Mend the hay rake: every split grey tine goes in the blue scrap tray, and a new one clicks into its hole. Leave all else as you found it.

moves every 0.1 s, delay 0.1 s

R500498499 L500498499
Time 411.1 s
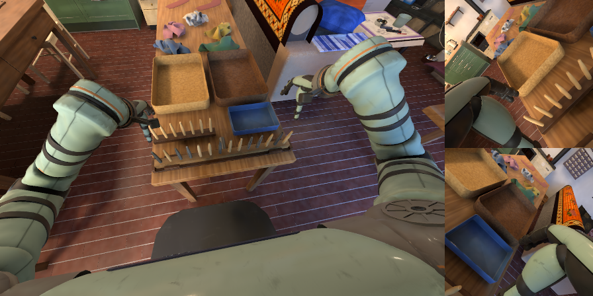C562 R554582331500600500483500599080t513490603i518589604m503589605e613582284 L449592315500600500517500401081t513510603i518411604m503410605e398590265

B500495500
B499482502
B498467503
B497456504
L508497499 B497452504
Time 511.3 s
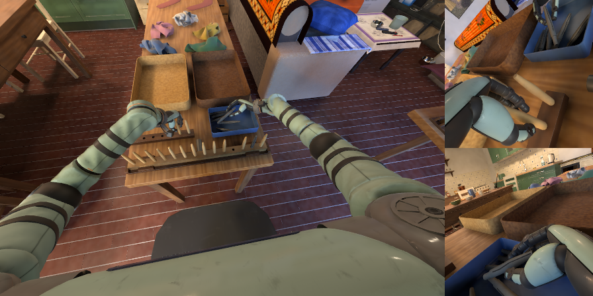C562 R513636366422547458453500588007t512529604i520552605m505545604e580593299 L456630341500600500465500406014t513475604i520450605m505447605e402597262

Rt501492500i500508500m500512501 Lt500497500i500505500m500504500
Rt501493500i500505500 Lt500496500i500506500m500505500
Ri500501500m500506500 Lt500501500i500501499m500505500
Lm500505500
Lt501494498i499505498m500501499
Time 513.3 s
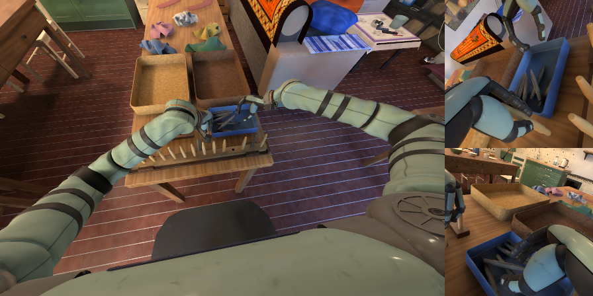C562 R524615344462590478445497584025t513520604i520558605m505559605e614563292 L495618331501600502459502409003t512470604i520455606m505453605e425598275

R511488472508497485500 L545499492501502499500e531496512
R512490472509497485500 L538499486501502499500e522492512
R512493472509498485500 L524500480501502499500e512498504
R512497473508498485500 L512501478
R510499476507498487500 L505500481
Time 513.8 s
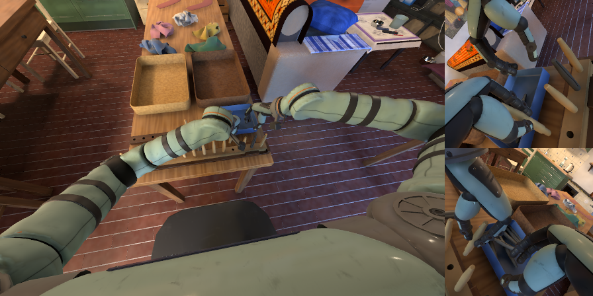C562 R532610329488599494441498581025t513520604i520558605m505559605e620555288 L514618324501600503456504410003t512470604i520455606m505453605e436597278

R507500482505499491500 L501499487
R504500490503499495500 L500499493
L500499498500501500500
hold
hold
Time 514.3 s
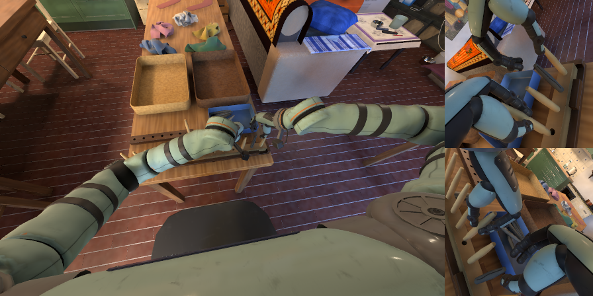C562 R536611324499600501440499580025t513520604i520558605m505559605e621555287 L516619320502600503455504411003t512470604i520455606m504453605e436599277

hold
hold
R499499499 L498499498
hold
R498499499
L499498499
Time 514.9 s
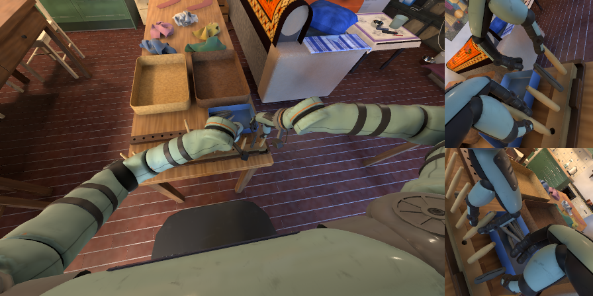C562 R536611324500600500440499580025t513520604i520558605m505559605e621555287 L515619320502600503455504411003t512470604i520455606m504453605e436599277

hold
hold
L499500499500500497500
L499501499500500494500
L499504499501500495500
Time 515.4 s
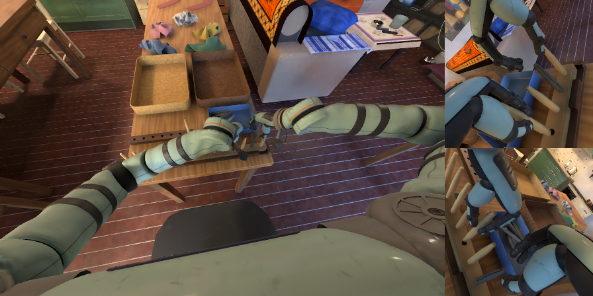C562 R535611324499600500440499580025t513520604i520558605m505559605e620555287 L515619320506600503455506411003t512470604i520456606m504453605e434599276

L499507499501500497500
L499506499
L499504499
hold
hold
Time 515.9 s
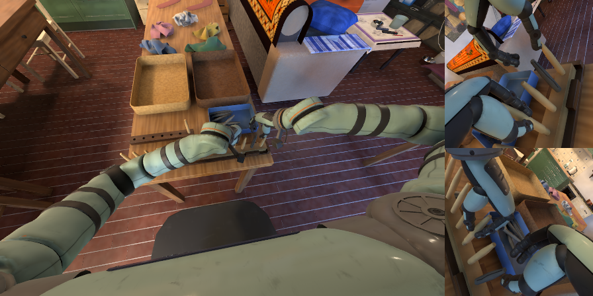C562 R535611324499600500440499580025t513520604i520558605m505559605e621555287 L515622320509600504455508411003t512470604i520456606m504453605e433601274

Li498509496
hold
R500501499 L500499499
R500510499500500499500 L500504499
R500521499 L499509499
R499527499 L499510499
